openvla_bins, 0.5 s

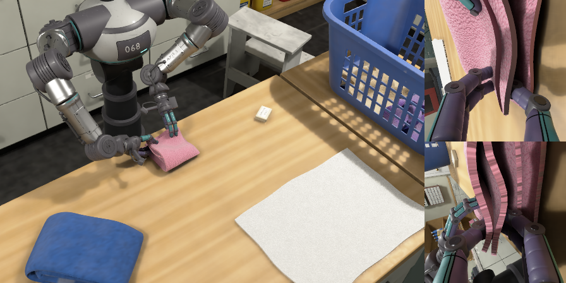R -159 8 1453, 68 -5 73, -41 81 43, 2, tips 0 -7 98, 8 7 99, -8 6 98. L -111 -23 1494, 31 95 -7, -31 17 94, 3, tips 0 10 97, 8 -6 97, -8 -3 97. Camera 1076, 5 -70 -71

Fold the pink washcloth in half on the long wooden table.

128 128 128 128 128 128 0 128 128 128 128 128 128 128 128 128 128 128 128 128 128 128 0 128 128 128 128 106 136 128 108 136
